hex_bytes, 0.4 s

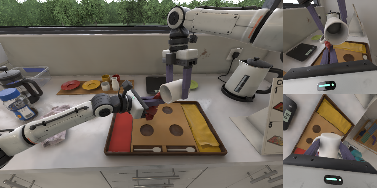R 148 284 363, 10 96 -25, 44 -27 -86, 76. L 91 337 370, 84 31 43, 46 0 -89, 4. Base. Head -3 39. Camera 466, 0 63 78, 100 0 0

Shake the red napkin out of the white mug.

7F88526DE800800800B6C95882785B7FDA5E801FCC800800800800800
